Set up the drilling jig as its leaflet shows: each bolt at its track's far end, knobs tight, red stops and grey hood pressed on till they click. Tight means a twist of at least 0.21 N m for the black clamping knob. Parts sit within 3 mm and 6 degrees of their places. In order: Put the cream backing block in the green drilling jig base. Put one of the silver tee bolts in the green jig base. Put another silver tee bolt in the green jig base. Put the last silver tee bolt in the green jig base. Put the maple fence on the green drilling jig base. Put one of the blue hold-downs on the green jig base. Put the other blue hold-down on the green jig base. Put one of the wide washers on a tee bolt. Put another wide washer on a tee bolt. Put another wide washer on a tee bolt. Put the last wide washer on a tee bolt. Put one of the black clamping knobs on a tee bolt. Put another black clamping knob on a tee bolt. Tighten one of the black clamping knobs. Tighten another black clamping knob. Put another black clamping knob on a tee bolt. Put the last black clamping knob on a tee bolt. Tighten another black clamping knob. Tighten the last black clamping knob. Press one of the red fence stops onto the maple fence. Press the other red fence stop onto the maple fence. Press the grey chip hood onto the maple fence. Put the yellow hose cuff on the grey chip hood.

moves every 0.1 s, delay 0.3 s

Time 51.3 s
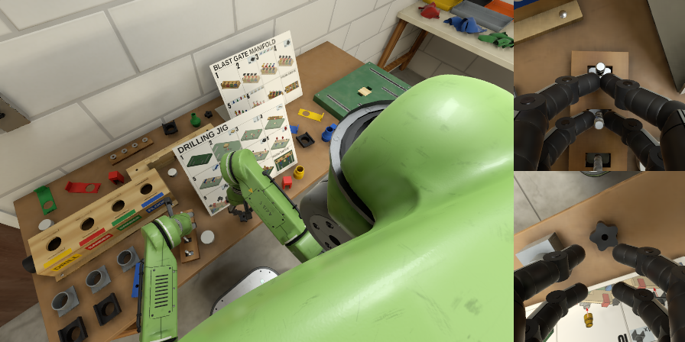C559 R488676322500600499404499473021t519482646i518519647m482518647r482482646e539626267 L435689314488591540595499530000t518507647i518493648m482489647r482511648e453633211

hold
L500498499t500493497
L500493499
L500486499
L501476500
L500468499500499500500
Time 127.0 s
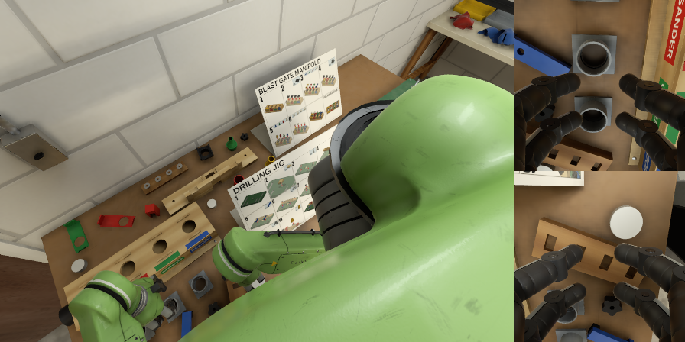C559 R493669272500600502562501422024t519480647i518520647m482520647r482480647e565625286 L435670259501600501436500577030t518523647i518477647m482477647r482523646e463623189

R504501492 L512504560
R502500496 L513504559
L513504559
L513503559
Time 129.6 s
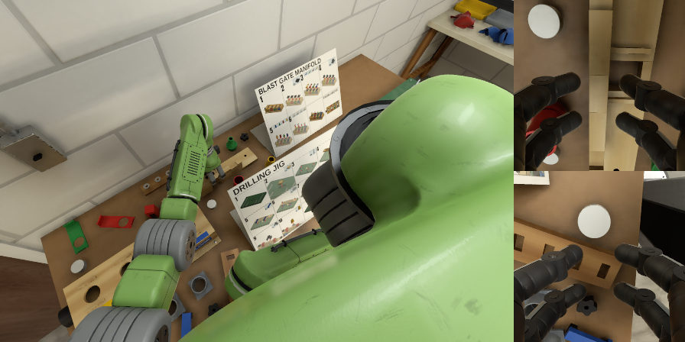C560 R498669264501600501562500422024t519480647i518520647m482520647r482480647e564626292 L455679355502600501436500577030t518523647i518477647m482477647r482523646e454613277

L501510499
L501520500
L501521499
L500514499
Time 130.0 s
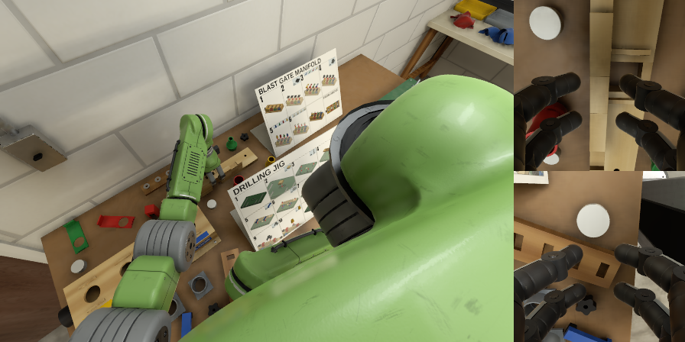C560 R498669264501600501562500422024t519480647i518520647m482520647r482480647e564626293 L455679355502600501436500577030t518523647i518477647m482477647r482523646e454613277

L500507498
hold
R500500498
Lt500497500i500503500m500503500r500498500
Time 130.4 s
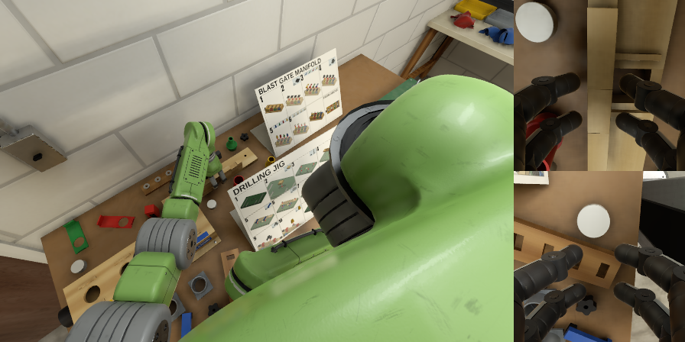C560 R498669264501600501562500422024t519480647i518520647m482520647r482480647e564626292 L456687355502600501436501577030t518523647i518477647m482477647r482523646e454614278

Lt500495500i500505500m500505500r500495500
Lt500495500m500505500
Lt500495500i500505500m500505500r500495500
Lt500495500i500505500m500505500r500495500
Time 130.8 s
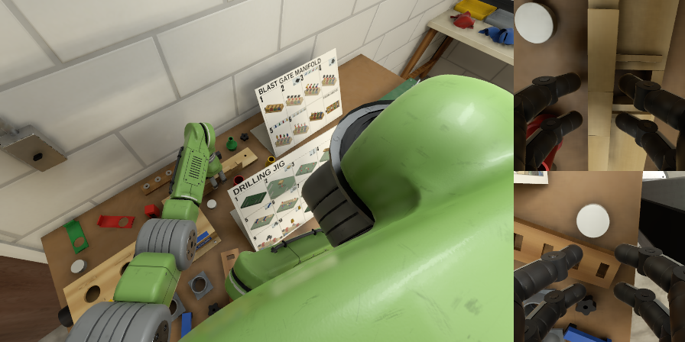C560 R498669264501600501562500422024t519480647i518520647m482520647r482480647e564626293 L456687355502600501436500577027t518521647i518478646m482479647r482522646e454614278

Lt500495500i500505500m500505500r500495500
Lt500501500i500505500m500501500r500495500
Lt500494497i500509497m500510496r500491497
Lt500481491i500525487m500527486r500475487
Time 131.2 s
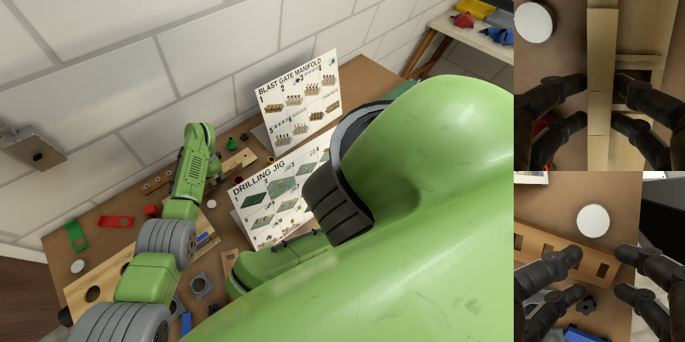C560 R498669264501600501562500422024t519480647i518520647m482520647r482480647e564626293 L456687355502600501436500577015t518515647i518484647m482484647r482516647e454614278

Lt500471484i500538475m500540475r500461475
Lt500469482i500541472m500542471r500458471
Lr500459472
Lm500541472
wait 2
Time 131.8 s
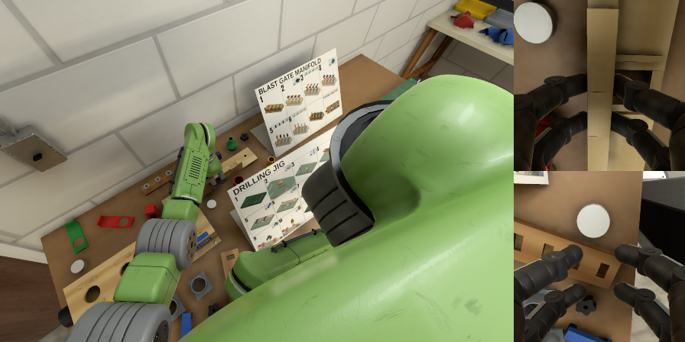C560 R498669264501600501562500422024t519480647i518520647m482520647r482480647e564626292 L456688355502600501436500577011t518514646i518486646m482486646r482514646e454614277

hold
L500498499
hold
L500497499
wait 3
L500488499
L501477499
L501464499
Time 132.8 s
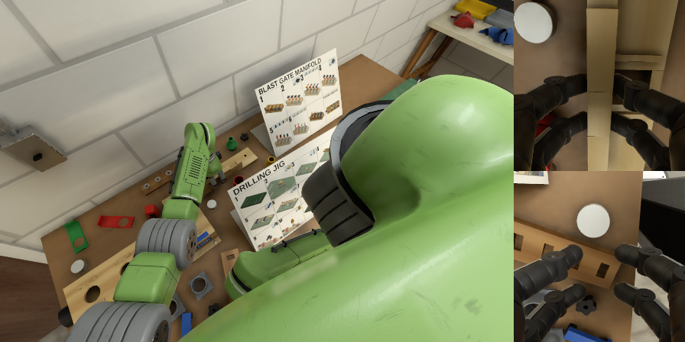C560 R498669264501600501562500422024t519480647i518520647m482520647r482480647e564626293 L456688355502600501436501577011t518513646i518486646m482486646r482514646e454614278

L500455496
L497455486
L493464473
L488479456
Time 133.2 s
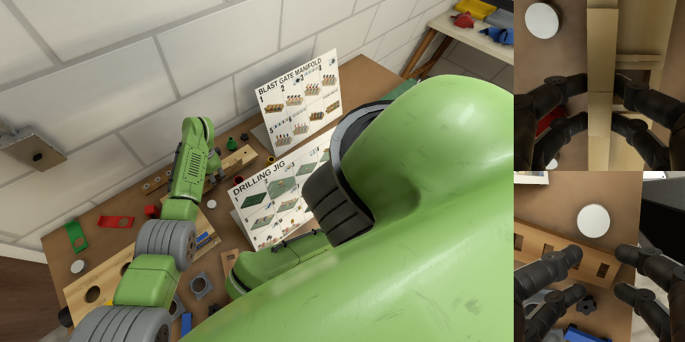C560 R498669263501600501562500422024t519480647i518520647m482520647r482480647e564626292 L456678354502600501436501577011t518513646i518486646m482487646r482514646e454613276

L484490444
L483497437
L483497437
L482497438
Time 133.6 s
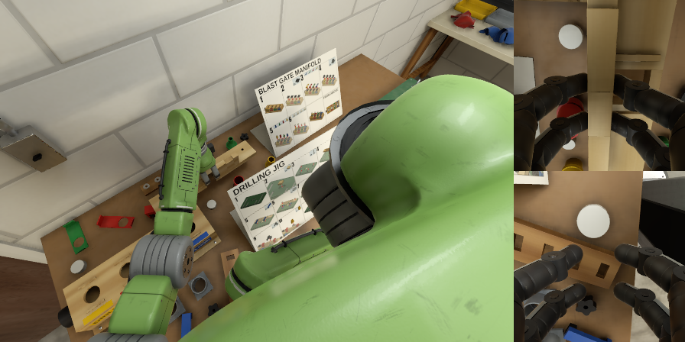C560 R498669263501600501562500422024t519480647i518520647m482520647r482480647e564626292 L452665341502600502436500577011t518513646i518486646m482487646r482514646e452619261

L482498438
L482498437
L484498436
L486499436
